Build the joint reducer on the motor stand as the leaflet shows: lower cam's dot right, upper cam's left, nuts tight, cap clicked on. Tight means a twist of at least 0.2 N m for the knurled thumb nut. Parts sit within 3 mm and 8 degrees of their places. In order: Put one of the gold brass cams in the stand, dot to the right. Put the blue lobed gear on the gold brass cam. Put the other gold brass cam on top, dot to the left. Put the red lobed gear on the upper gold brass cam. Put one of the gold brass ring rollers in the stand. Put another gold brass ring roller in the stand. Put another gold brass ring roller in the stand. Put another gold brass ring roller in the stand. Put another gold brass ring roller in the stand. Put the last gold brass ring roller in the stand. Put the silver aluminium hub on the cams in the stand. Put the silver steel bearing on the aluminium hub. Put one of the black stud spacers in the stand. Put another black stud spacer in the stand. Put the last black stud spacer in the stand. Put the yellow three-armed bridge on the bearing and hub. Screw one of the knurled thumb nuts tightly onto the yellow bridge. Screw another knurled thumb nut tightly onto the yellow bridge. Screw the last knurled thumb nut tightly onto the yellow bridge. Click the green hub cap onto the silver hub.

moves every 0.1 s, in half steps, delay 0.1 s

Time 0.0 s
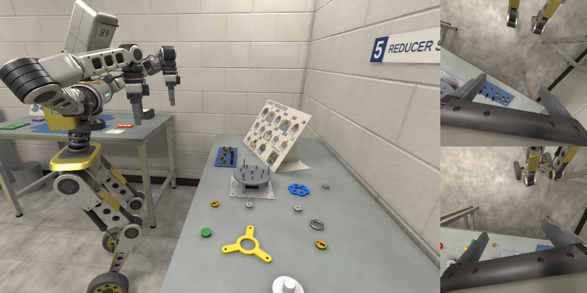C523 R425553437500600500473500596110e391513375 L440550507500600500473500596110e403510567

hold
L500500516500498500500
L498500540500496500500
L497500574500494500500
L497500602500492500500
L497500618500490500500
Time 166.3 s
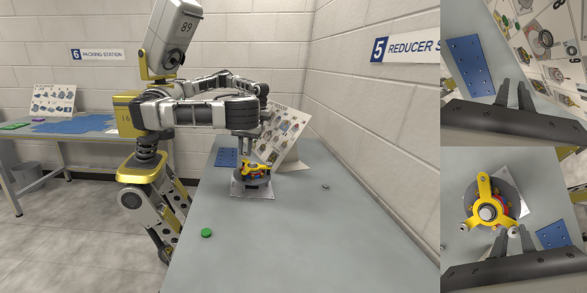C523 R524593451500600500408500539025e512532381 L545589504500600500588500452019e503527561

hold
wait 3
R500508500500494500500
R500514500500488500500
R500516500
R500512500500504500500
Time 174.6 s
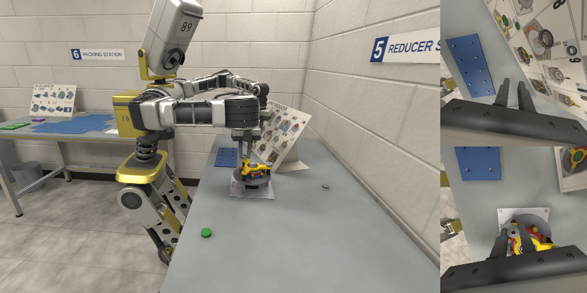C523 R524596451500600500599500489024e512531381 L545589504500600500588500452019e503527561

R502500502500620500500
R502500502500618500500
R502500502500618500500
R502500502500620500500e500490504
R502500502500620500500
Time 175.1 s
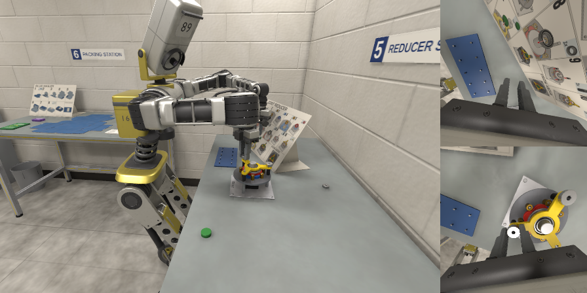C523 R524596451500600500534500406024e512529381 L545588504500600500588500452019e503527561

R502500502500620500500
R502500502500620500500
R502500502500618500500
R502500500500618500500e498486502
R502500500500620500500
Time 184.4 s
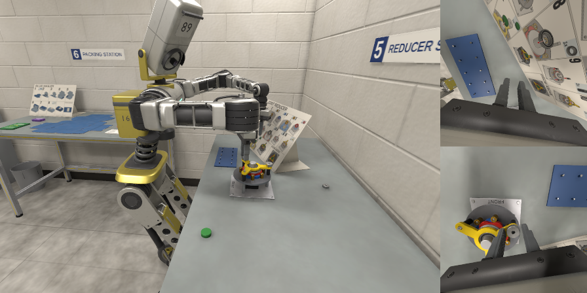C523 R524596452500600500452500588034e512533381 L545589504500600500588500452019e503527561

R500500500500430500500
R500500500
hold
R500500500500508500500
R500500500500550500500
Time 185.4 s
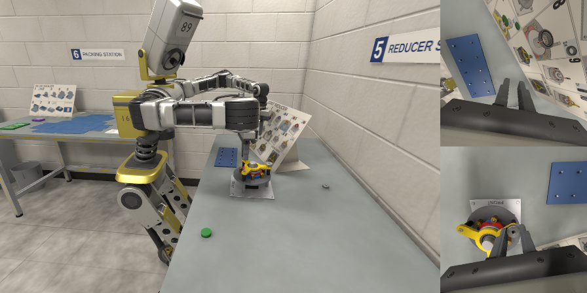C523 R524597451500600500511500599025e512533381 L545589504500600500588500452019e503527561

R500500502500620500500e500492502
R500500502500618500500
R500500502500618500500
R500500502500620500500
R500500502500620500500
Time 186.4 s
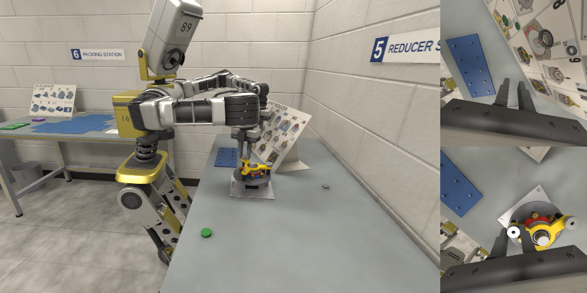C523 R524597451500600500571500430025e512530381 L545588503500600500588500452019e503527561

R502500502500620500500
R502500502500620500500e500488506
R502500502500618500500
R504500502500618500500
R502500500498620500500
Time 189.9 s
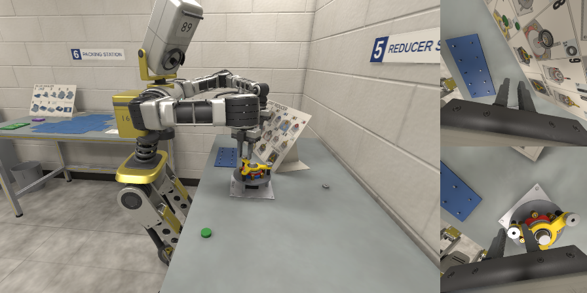C523 R524597452500600500592500460034e512531381 L545588504500600500588500452019e503527561

R500500500500380500500
R500500500500380502500
R500500500500382502500
R500500500500382500500e500502500
R500500500502382500500
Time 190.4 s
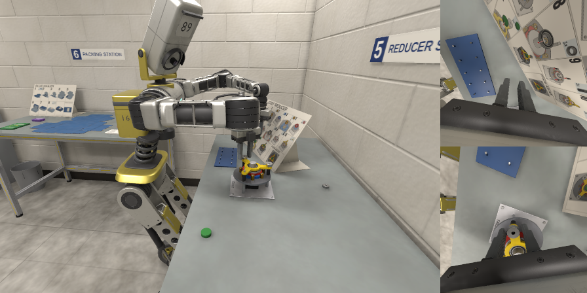C523 R524597452500600500568500573034e512532381 L545589504500600500588500452019e503527561

R500500500502382500500
R500500500500382500500
R500500500500382500500e500498500
R500500500500382500500
R500500500500382500500
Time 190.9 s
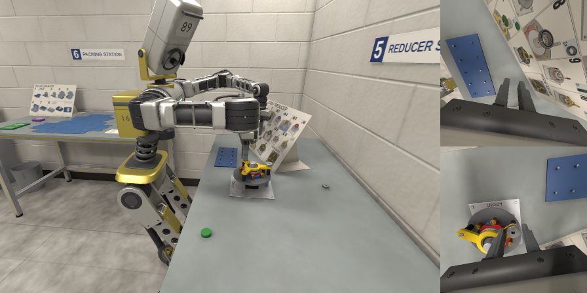C523 R524597452500600500475500597034e512533381 L545589504500600500588500452019e503527561

R500500500500380500500
R500500500500380500500
R500500500500390500476
R500500500500432500500
R500500500500476500500
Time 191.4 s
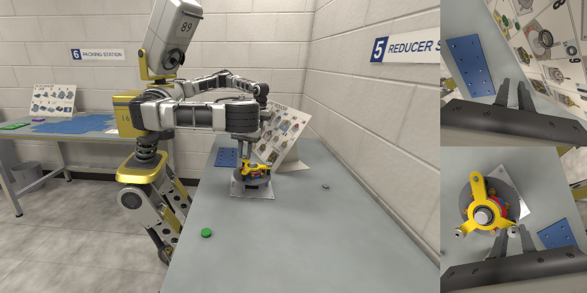C523 R524597452500600500406500535025e512535381 L545589504500600500588500452019e503527561

hold
R500500500500508500500e500492502
R500500500500550500500
R500500500500594500500
R500500500500614500500
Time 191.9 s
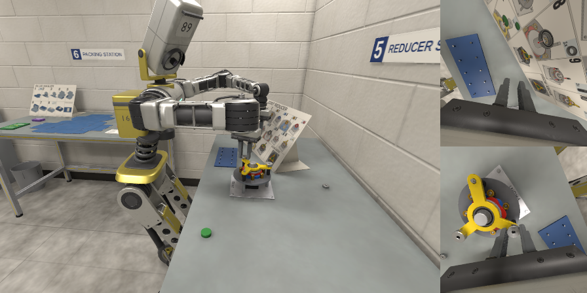C523 R524597452500600500431500573025e512534381 L545589504500600500588500452019e503527561

R500500500500618500500
R500500500498618500500e500492500
R500500500498618500500
R500500500500620500500
R500500502500620500500
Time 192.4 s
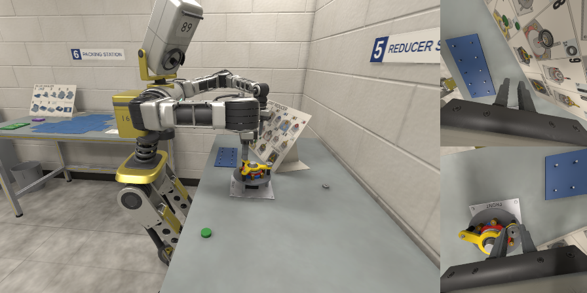C523 R524597451500600500524500597025e512533381 L545589504500600500588500452019e503527561

R500500502500618500500
R500500502500618500500e500492502
R500500502500618500500
R500500502500618500500
R500500502500618500500
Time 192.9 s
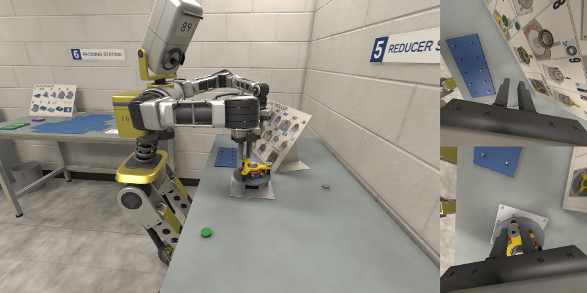C523 R524597451500600500599500510025e512532381 L545589504500600500588500452019e503527561

R500500502500618500500e500490504
R502500502500618500500
R502500502500620500500
R502500502500620500500
R502500502500618500500
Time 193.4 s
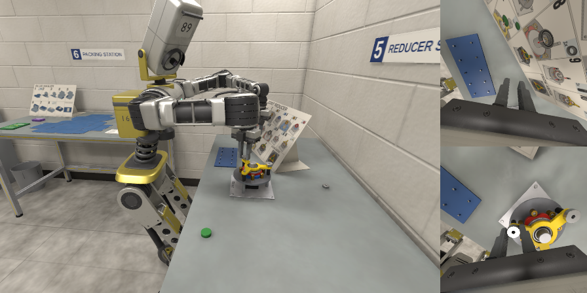C523 R524597451500600500553500415025e512530381 L545588504500600500588500452019e503527561

R502500502500618500500e500490504
R502500502500620500500
R502500502500620500500
R500500502500620500500
R500500502500620500500
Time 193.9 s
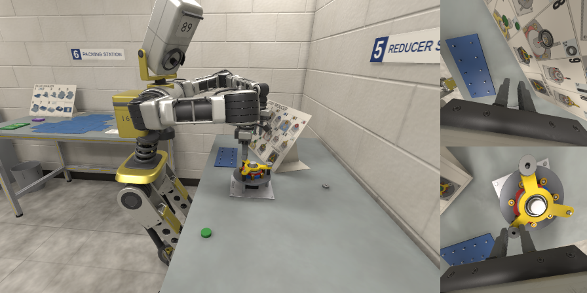C523 R524597451500600500448500415025e512529382 L545589503500600500588500452019e503527561

R500500502500622500500e500488506
R500500502500622500500
R502500502500612500500
R502500500500572500500
hold
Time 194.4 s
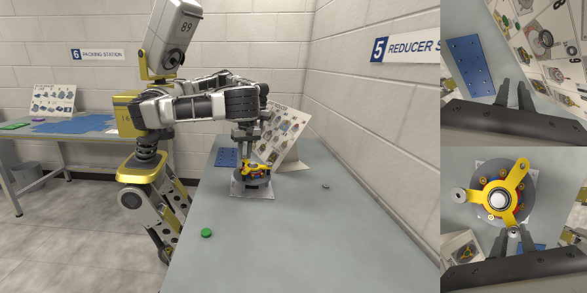C523 R524597452499600500401499485025e512527382 L545589504500600500588500452019e503527561

hold
hold
R502500500500500500515
R502500500500500500510
hold
hold
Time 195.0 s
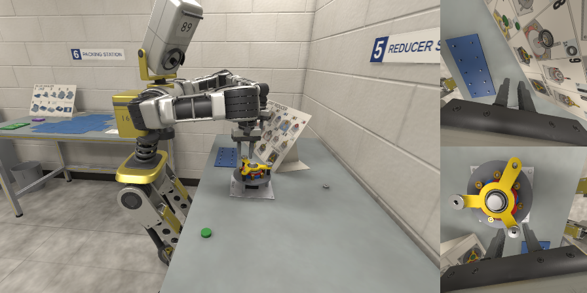C523 R525597452500600500401500485034e512527382 L545589504500600500588500452019e503527561

R498488500
R498468500500498500500
R500460500500480500500
R500466500500450500500
R500478500500438500500
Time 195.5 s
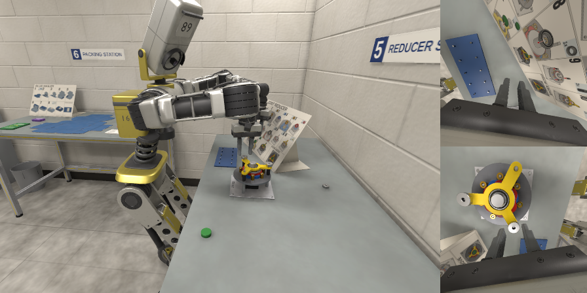C523 R524591451500600500403500474034e511524381 L545589504500600500588500452019e503527561

R500492500500448500500
R500500500500466500500
hold
hold
hold
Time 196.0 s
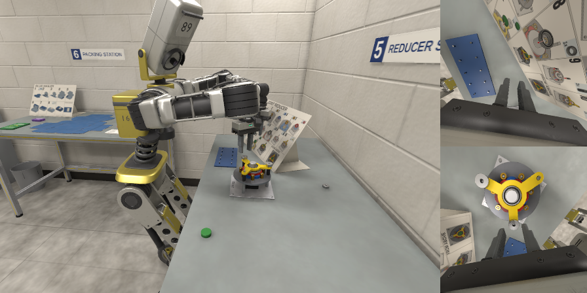C523 R524589451500600500417500444034e511524381 L545589504500600500588500452019e503527561

B500500498
B500500491
B500500481
B499500470
R500500498 L500500498 B499500461
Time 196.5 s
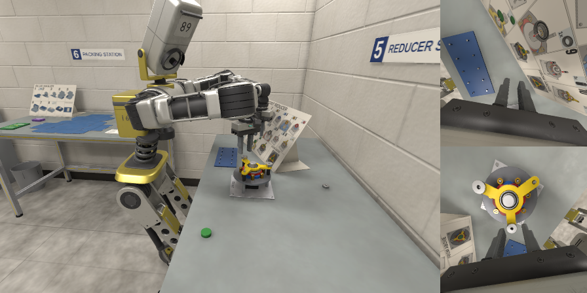C523 R523589445500600500414500450034e506524377 L548589496500600500584500446019e508527557

B499500453
L500500498 B499500445
B498500438
B498500432
B498500427
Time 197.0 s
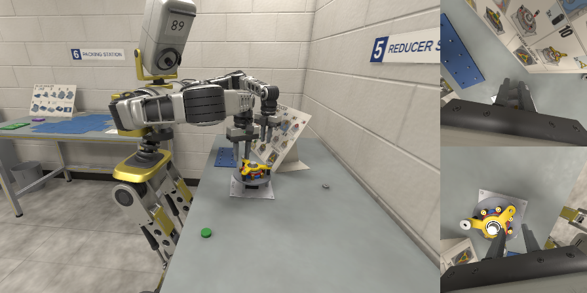C523 R517589427500600500405500468034e485524363 L551589471500600500572500431019e525527538

R500500498 L500500498 B499500424
B498500422
B498500420
B498500420
B498501422
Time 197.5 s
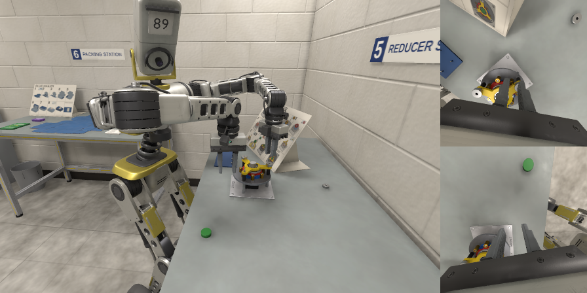C523 R499589400500600500400500500034e452524351 L546589432500600500546500411019e542527507

B498501425
B498500429
B499500435
B499500441
R502500502 L502500502 B499500448
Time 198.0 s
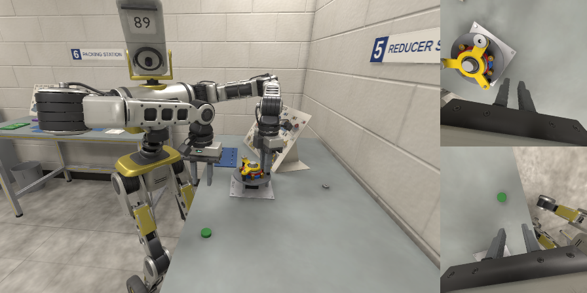C523 R482589387500600500403500523034e421524349 L535589406500600500524500403019e549527476

B499500456
B499500465
B499500475
B500500485
R502500502 L502500502
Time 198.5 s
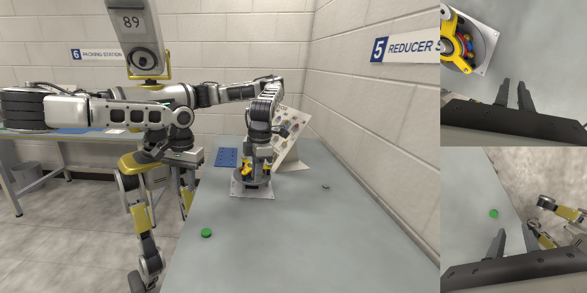C523 R472589381500600500406500535034e407524351 L527588394500600500512500401019e549527462

hold
hold
hold
hold
R496500500 L504502502500500500521
R480500496500492500500 L524508512500498500500
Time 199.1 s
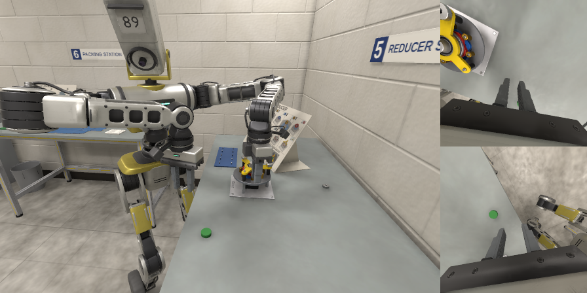C523 R473589381500600500406500535034e407524351 L527589394500600500512500401021e550527463

R458500493500484500500 L548514525
R430500491500476500500 L576524539500496500500
R410500487500468500500 L597530551500494500500
R398500483500464500500 L607534557500494500500
R394498483500462500500 L611534557500494500500
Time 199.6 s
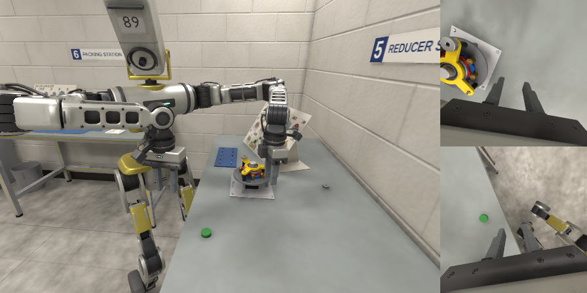C523 R456589379500600500401500514034e387526349 L546594404500600500516500401040e554531477

R398498485500464500500 L611534557500494500500
R408500487500468502500 L611534557500494500500e503510544
R430500489500474502500e422506523 L611534557500494498500
R456500493500482502500 L611532555500494498500
R480500496 L611534557500494500500
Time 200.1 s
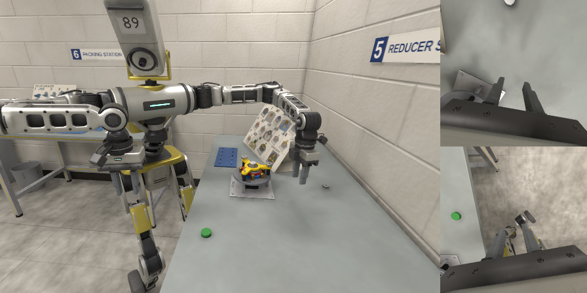C523 R431589375500600500401500484034e362529354 L579604421500600500521500402040e555535487

R494500498 L611536557500494500500
L607534555500494498500
R500500500500500500500 L597532549500494498500
L568532535
L538532518
